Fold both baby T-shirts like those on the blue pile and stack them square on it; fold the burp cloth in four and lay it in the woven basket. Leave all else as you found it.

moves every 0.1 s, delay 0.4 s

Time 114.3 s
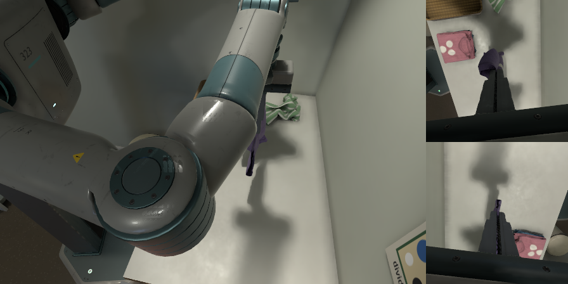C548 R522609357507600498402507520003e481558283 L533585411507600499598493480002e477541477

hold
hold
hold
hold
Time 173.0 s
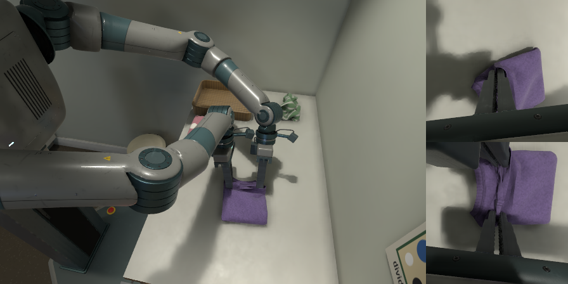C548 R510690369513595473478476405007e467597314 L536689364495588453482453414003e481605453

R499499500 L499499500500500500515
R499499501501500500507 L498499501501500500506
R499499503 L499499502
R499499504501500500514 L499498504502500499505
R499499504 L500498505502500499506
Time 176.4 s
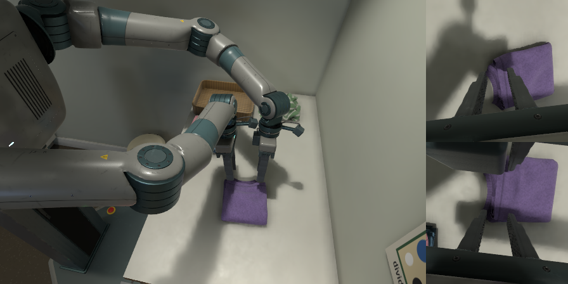C548 R512680374513597482479485403040e468592311 L536680372496597478481478404040e486593450

R496499486 L496499486 B500512500
R495499484 L495499484 B500513500
R495499482 L495499482 B501514500
R495499481 L495498482 B501515499
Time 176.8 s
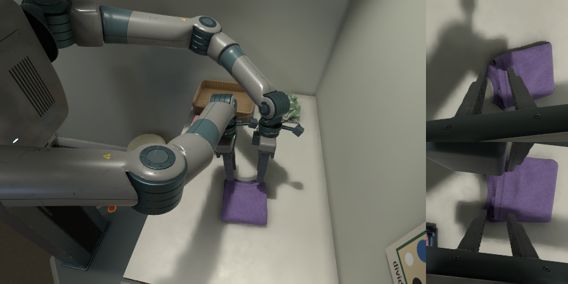C548 R512680374514597482479485403040e469592311 L536680372496597478481478404040e487592451

R495499481 L495499481 B500516499
R494499481 L495499481 B500516500
R494498481 L494498481 B500516500
R495499481 L495498481 B500515500
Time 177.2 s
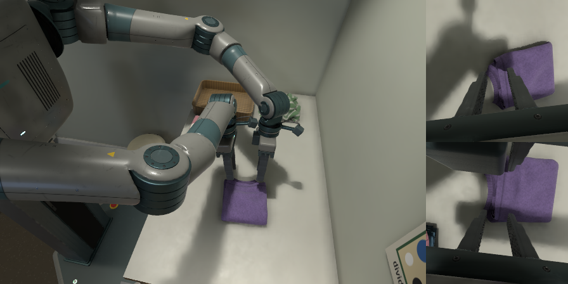C548 R512680374514597482479485403040e471591311 L536680373496597478481478404040e489593453

R495499482 L495499481 B500515500
R495499482 L495499483 B501514500
R496499484 L495499484 B501513499
R496499485 L496499486e503499486 B500511499
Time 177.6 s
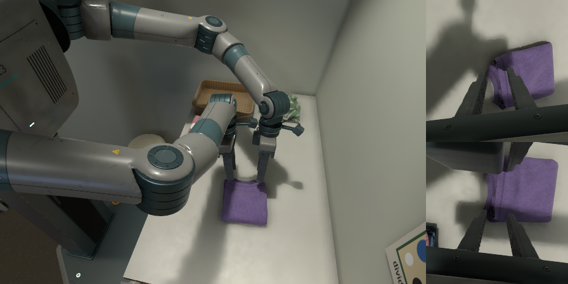C548 R512680374514597482479485403040e473591310 L536680372496597478481478404040e492593455

R496499487 L496499488 B500510500
R496498489 L496498489 B500508500
R497499491 L497498491 B500507500
R498499494 L498499494 B500505500
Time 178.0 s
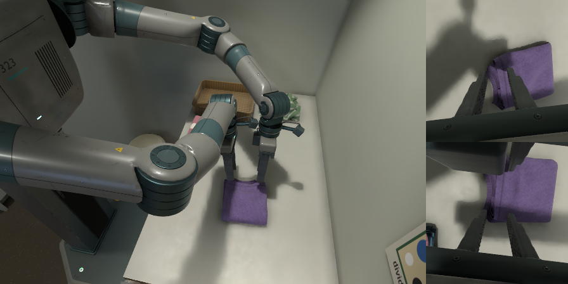C548 R512680374513597482479485404040e474590310 L537680372496597478481478404040e494594457

R498499496 L499499497
L499499498
hold
hold
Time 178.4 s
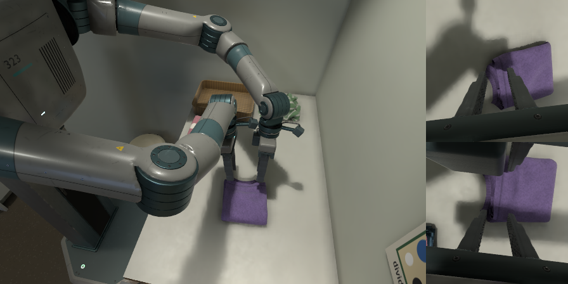C548 R512680374513597482479485404040e474590309 L536680372496597478481478404040e496593457

hold
hold
R499503499500500500504 L498502499
R499506498500500501500 L497505497501500500505
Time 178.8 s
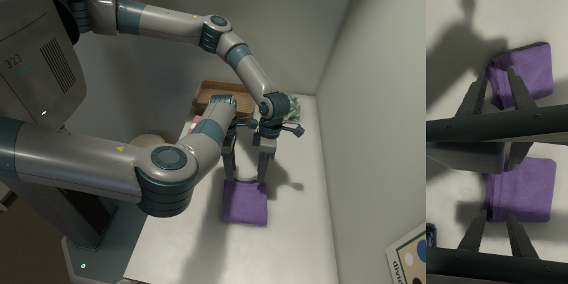C548 R512680373513597482479485404040e474589309 L536680371496597478481478404040e496593457

R499511498499500502500 L497510496
R499513499499500502500 L497512495502500499500
R499515500499500502500 L497514495
R499514500499500502500 L496514496502500499500
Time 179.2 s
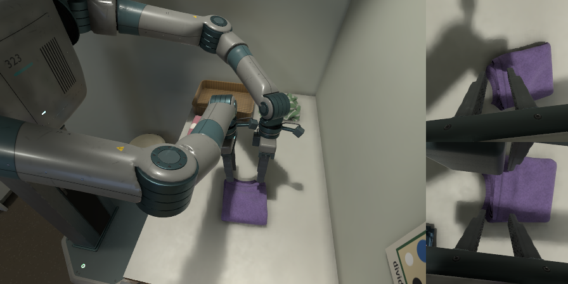C548 R512681373513597481479484404044e474590309 L536680371496597478481478404041e496594457

R499512499499500502500 L496513497
R499510499499500502500 L496511497501500500503
R499506500
L499502499500500500496
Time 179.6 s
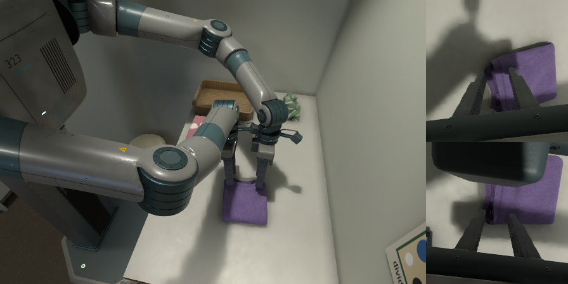C548 R512686373510597480479483404044e474592311 L536685370496598480481480404045e496596454

hold
L499499500
hold
R499499499
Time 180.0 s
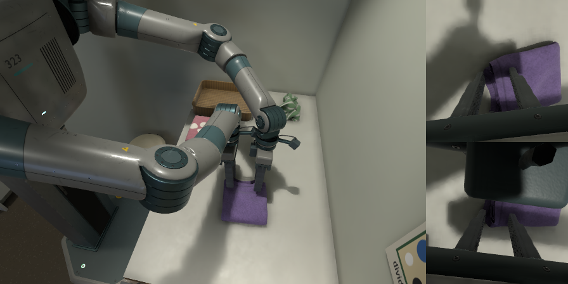C548 R512689373508597479480481404044e473595314 L535689369496598481481481404048e495598452

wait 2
R499500499 L499500500
R499502499 L499502499
R499503499 L499503499
R500504500 L499504499
R500504500 L499504499
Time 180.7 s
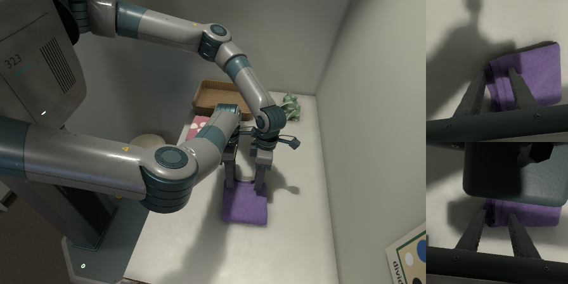C548 R512689373508597479480481404044e473595314 L535689369496598481481481404044e495598452

R500504500 L499504499
R500504499 L500503499
R500504499 L500503500
R500504499 L500504500
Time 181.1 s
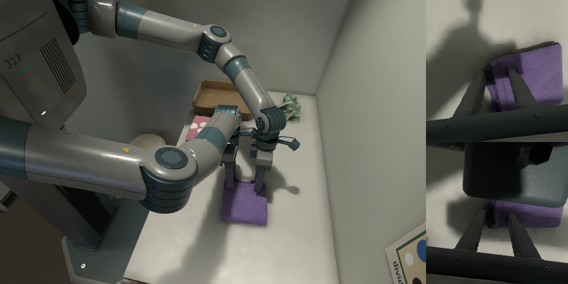C548 R512691373508597479480481404044e473596314 L535691369496598481481481404044e495599452

R499504500 L500504499
R499504500 L499504499
R500504499 L499504499
R500504499
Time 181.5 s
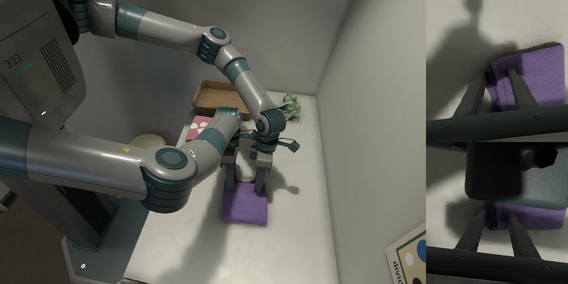C548 R513693373508597479480481404044e473597315 L535692369496598481481481404044e495600451

L499504499
hold
L499504499500500500500
R499504499
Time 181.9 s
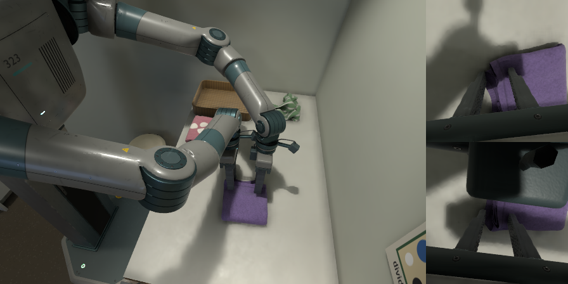C548 R513693373508597479480481404043e473598315 L535693369496598481481481404044e495601450

hold
hold
hold
hold
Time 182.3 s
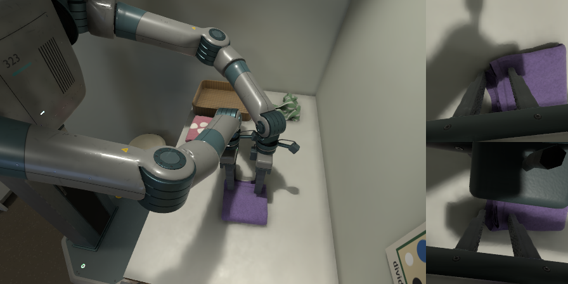C548 R513693373508598480480482404043e473598315 L536693369496598482481481404044e495601450

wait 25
R499503499498501500494 L499503500499500500493
R499502499497501500500 L499502499497500500500
R499502497495500501490 L499502497495500500490
R498502495494500501494 L498502496493500501490
R498502494492501502490 L498502495492500501490
R498501494490501502500 L497501496491500502490
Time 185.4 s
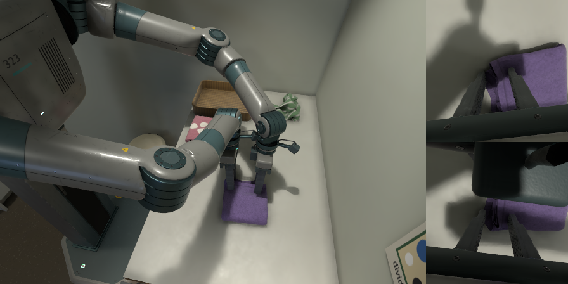C548 R513693373508597479479481404037e473598315 L536693369496598482481481404044e495601449

R498501494489501502496 L497502495490500502490
R498501494489501502500 L498501495489500502495
R498501494489501502493 L497501495488500502490
R497501494489500502500 L498501495489500502500
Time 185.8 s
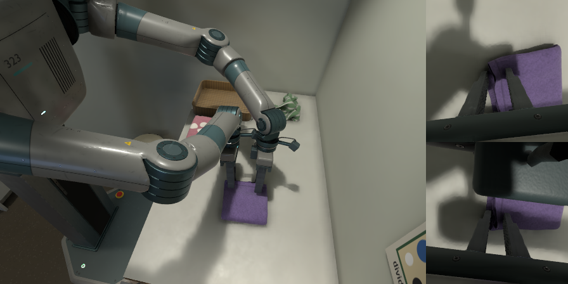C548 R513693372507596472479474406023e473597319 L536693368495597474481474405033e494602452

R497500494490500502496 L497501495490500501494
R497501494493500501500 L497501495493500501500
R498500495495501501497 L498501496495500501497
hold
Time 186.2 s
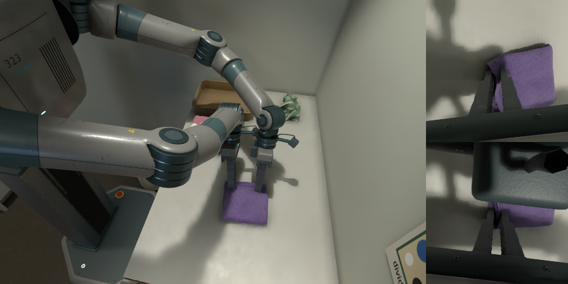C548 R512693371504591459479461410012e473598328 L535693367492592462482461410014e492606457

R498501497499500500500 L498501498
hold
hold
R499501499500500500490
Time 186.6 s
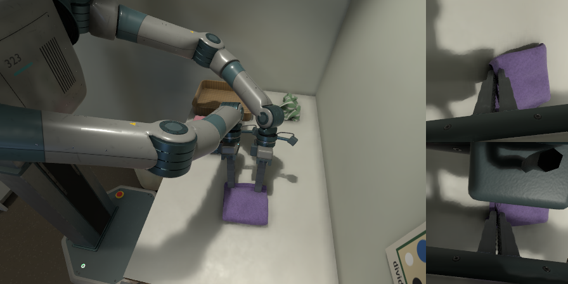C548 R512693369502588452479453414004e472598334 L535693365491588454483453413007e490609460

L498502499
hold
R499502498
hold
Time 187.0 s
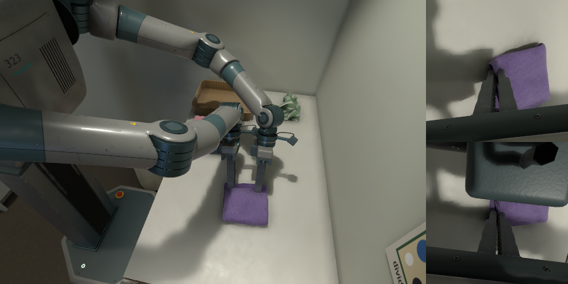C548 R512693369503587451480453414004e472598334 L535693365491588453483453414007e490610460

R499501499
hold
hold
R499502498
hold
R499501498
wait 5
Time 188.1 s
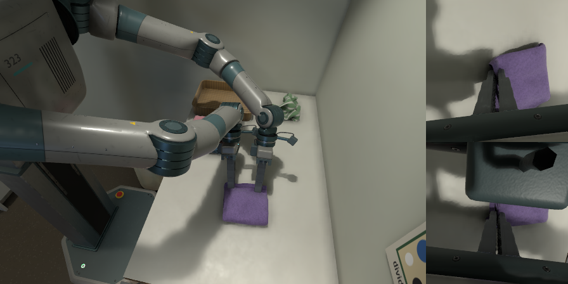C548 R512693369502587451480453414004e472598334 L535693365491588453483452414007e490610460

hold
hold
hold
hold
R499502499
hold
hold
hold
hold
R499501499
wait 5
R499502498
hold
R499501499
hold
hold
hold
R499502499
hold
hold
hold
R499501499
hold
hold
hold
hold
R499502498
hold
hold
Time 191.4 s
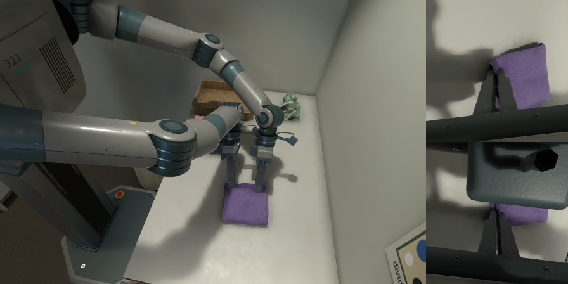C548 R512693369502587451480453414004e472598335 L535693365491588453483452414007e490610460

R498498499 L498499499501500500500
R498495499501500500500 L498496498
R498491499502500500500 L498492498502500500500
R498487498502500500500 L498488497502500499500
R498486498502500500500 L498485497502501499500
R498486498502500499500 L498485498502501499500
R498488499 L498487499502500500500
R498490499501500500500 L499490499502500500500
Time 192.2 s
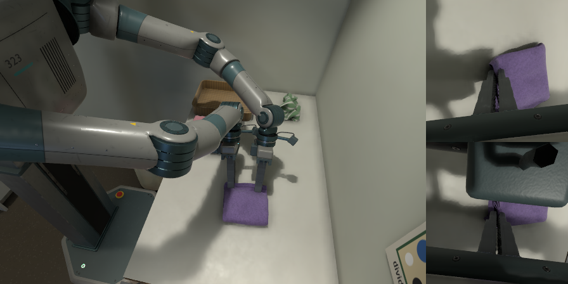C548 R512692369502588452480454414004e473597333 L535692365491588454483453413006e490609460

L499494499
R499496499
hold
hold
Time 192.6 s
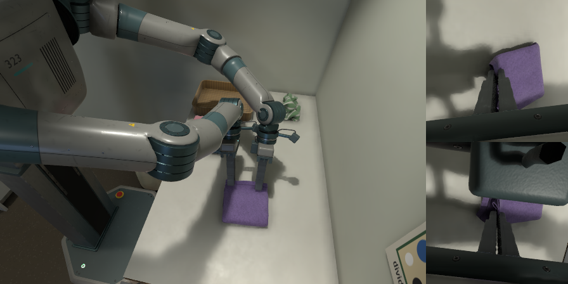C548 R512687369503589454480456413004e474594329 L535687364492590457482456412006e491606460

hold
R498496499502500500500 L498494498501500500500
R498491498503500499500 L497490497503500499500
R498484496505500499500 L497483495505500499500
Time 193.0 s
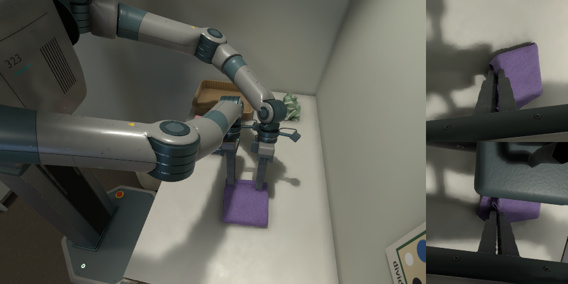C548 R512686369503589455480456412004e474593328 L535686364491590458482457412006e492605460

R497480494507500499500 L497479494507500498500
R497477492508500499500 L497476493507500498500
R497477491508499499500 L497476494508500498500
R496477491507499499500 L495476493508499499500e508479484
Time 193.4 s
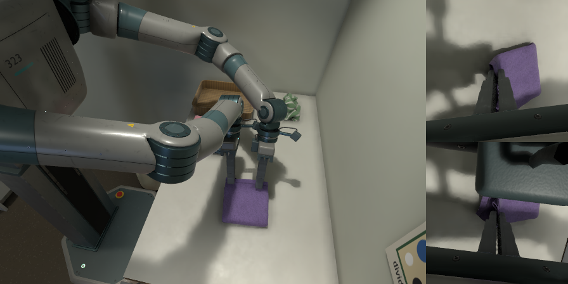C548 R511684369503590457480458411004e474592327 L534684364492591459482459411006e492604460

R496478491507499499500 L495478493507499499500e508479483
R495482492506499499500 L495482493506499499500e506484484
R496486494504499499500 L496487494505499499500
R497492496
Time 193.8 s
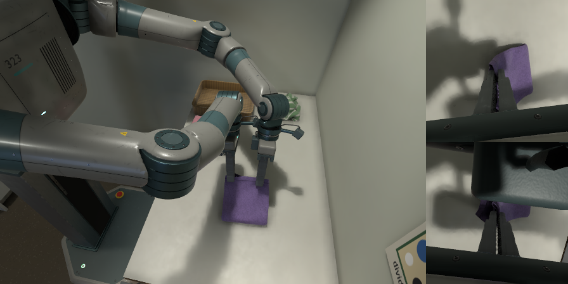C548 R511676366505594466480467408004e475587316 L534676361494594468481467407006e495598456

R498496498501499500500 L498497498
hold
R499499500
hold
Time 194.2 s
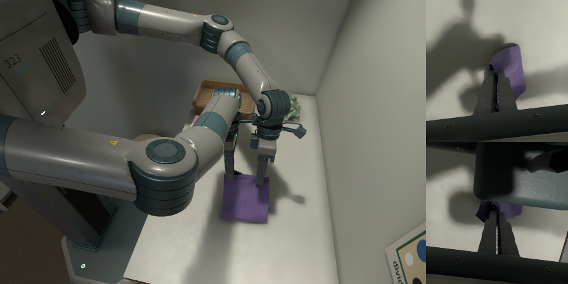C548 R510670363507596472481474405004e475582306 L532670359496597475482474405006e497591452

L498497500
R498494499501500500500 L497493500501499500500
R496488498502499499500 L496487499502498500500
R494480496503497499500 L494480499503497499500
R492474495504496499500 L492475499504496499500
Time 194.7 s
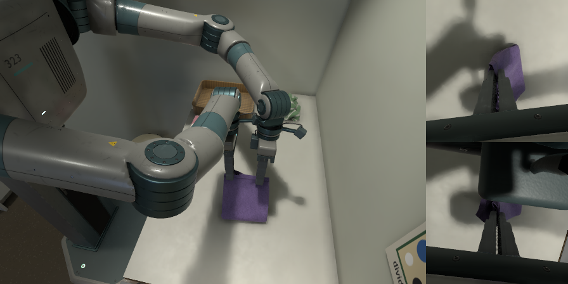C548 R510670363507596473481474405004e475582305 L532670359496597475482475405006e498591451

R491470494506495499500 L490471500505494499500
R489469494507493499500 L490469501506493499500
R488470496507491500500 L488471503508491500500
R487473499507489501500 L485474504508489501500
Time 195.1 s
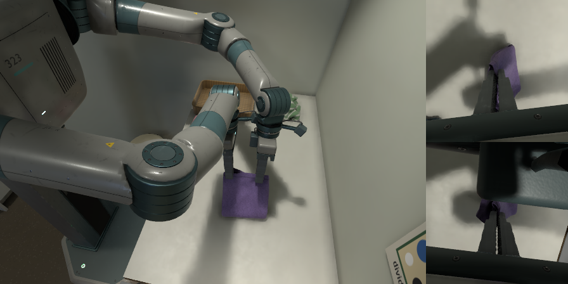C548 R509667363508596474483476404004e475580302 L532666359496597477484476404006e498588451

R486478501508488501500 L483478507508487501500e503479493
R485481502508487501500 L484480511508485501500e502480497
R483484504508485502500 L483482515508484501500
R483484505508484502500 L483483518508483502500
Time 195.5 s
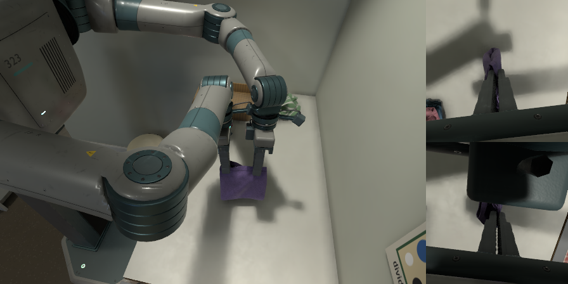C548 R505656361512598483490484402004e473573293 L528656359499599484492484402006e499581450

R483486504508484502500 L483485519508483502500
R484487504508484502500 L482487520508482502500
R484490504508484502500 L481489520508482502490
R484492504508484502500 L481491520508483502500
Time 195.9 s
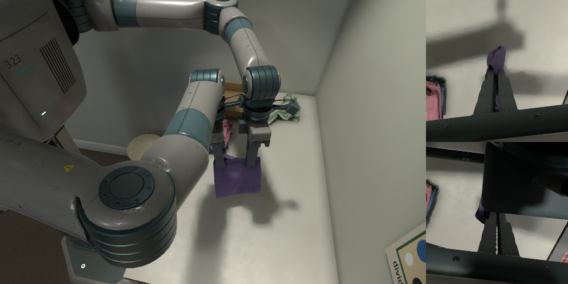C548 R500648362512599494507493400004e470570284 L523648363500600493511493401006e500574450

R485493504508485502500 L481494518508483502500
R486495503507485503500 L481495516507483503500
R487495503507486503500 L480495515507483503500
R487496503506486504500 L480495515507483504500
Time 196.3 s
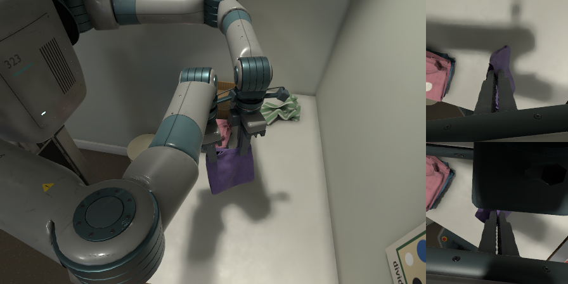C548 R495644363510599506527503404004e467570277 L517643370499600502532503405005e500570452

R487496505506486505500 L479496515506483505500
R488496506505486505500 L479496515506483505500
R489497505505487505500 L480496514505484505500
R489498504504488505500 L481497513504485505500e500498506
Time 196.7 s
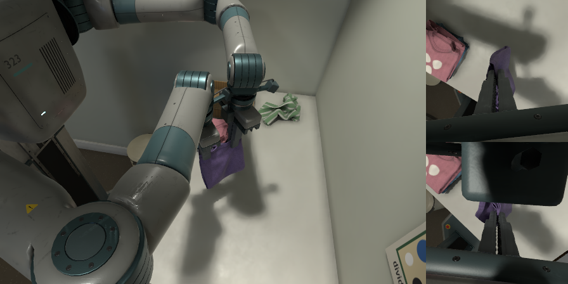C548 R490642364504598517544513411004e464572271 L510642376494599511551512415005e500568453

R491498503504489505500 L484498512504487504500e499499507
R492498503503491504500 L486499510503489504500
R494498503502493504500 L488499508503491503500
R495500503501495503500 L491499506502493502500
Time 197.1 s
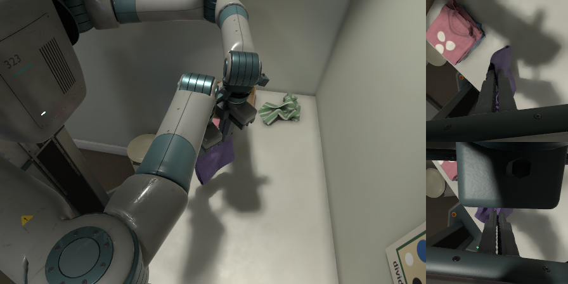C548 R486641366495597523558522421004e463574269 L503641381486598516567521429005e500568455

R497500502 L494499503
hold
hold
hold
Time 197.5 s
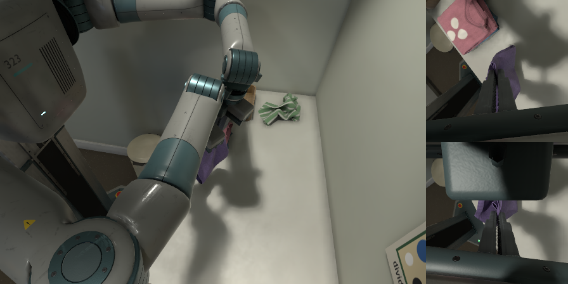C548 R483641367487596526565528430004e463576270 L498640385479596517576527440005e499568458

hold
B500500505
B500500516
R498499501500499500500 B500500532
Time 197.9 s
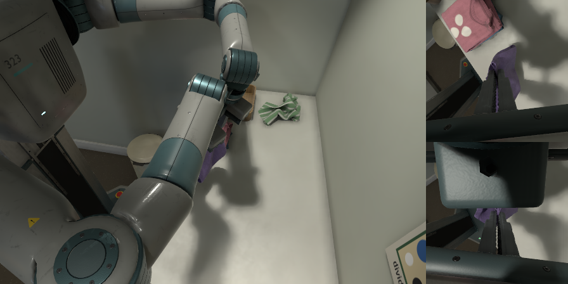C548 R483641368485595526566529431004e463576270 L497640386478596517577528443005e499568458

B500500546
B500500558
B500500565
B500500569
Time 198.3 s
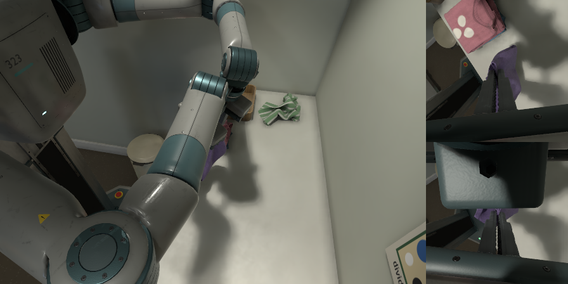C548 R483641371484595526569530433004e466576272 L496640390477596517579528445005e498568461

B500500569
B500500564
B500500555
B500500543
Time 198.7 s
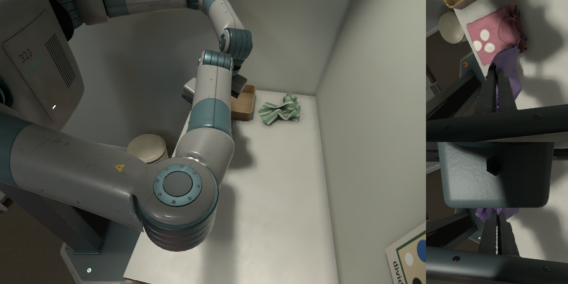C548 R483641393479595522580530447004e483576291 L494640414475596512587528460005e483568482

B500500529
B500500513
hold
R500499498501500500500
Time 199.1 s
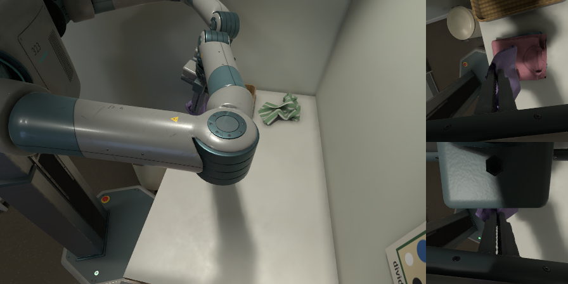C548 R480641415476595518588529463004e499576315 L486640437473596507593528477005e462568503

hold
hold
hold
hold
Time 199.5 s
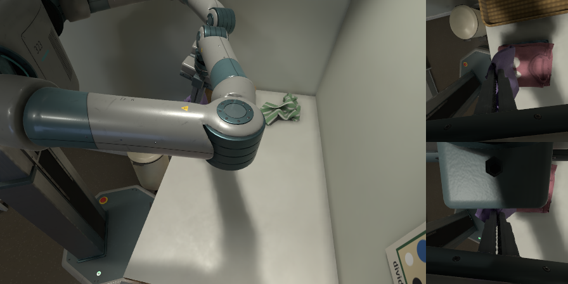C548 R479641419475595517589530466004e502576323 L484640441473596506594528480005e456568508

hold
hold
hold
hold
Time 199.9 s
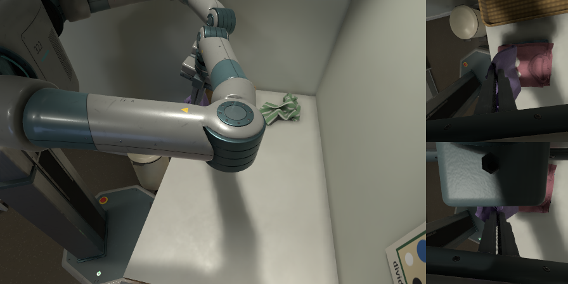C548 R479641419475595518589530466004e502577322 L484640441473596506594528480005e456568508

hold
hold
hold
hold
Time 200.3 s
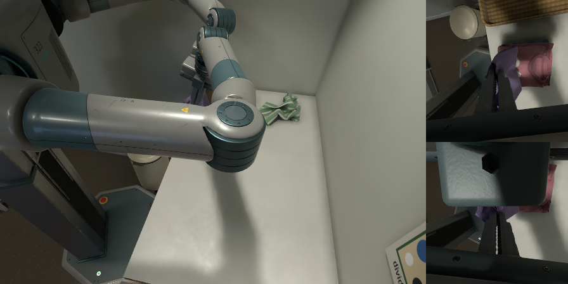C548 R479641419475595518589530466004e502576322 L484640441473596506594528480005e456568508

hold
hold
hold
hold
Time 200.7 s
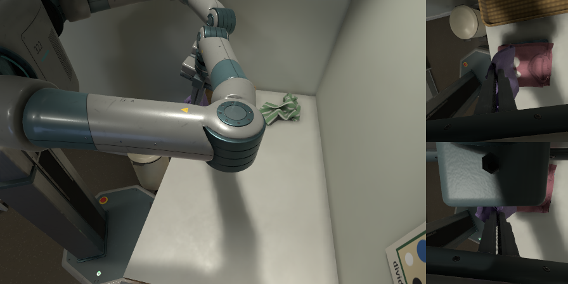C548 R479641419475595518589530466004e502576322 L484640441473596506594528480005e456568508

hold
hold
hold
hold
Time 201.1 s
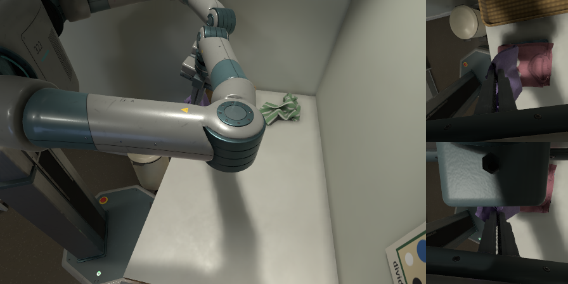C548 R479641419475595518589530466004e502576322 L484640441473596506594528480005e456568508

hold
hold
hold
hold
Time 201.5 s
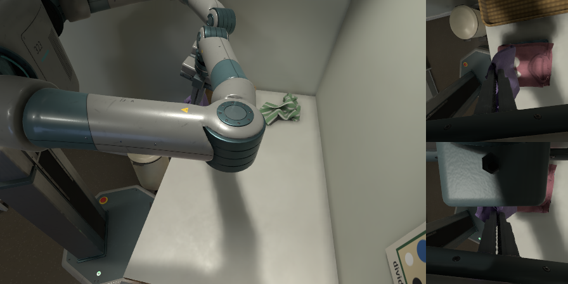C548 R479641419475595518589530466004e502576322 L484640441473596506594528480005e456568508

hold
hold
hold
hold
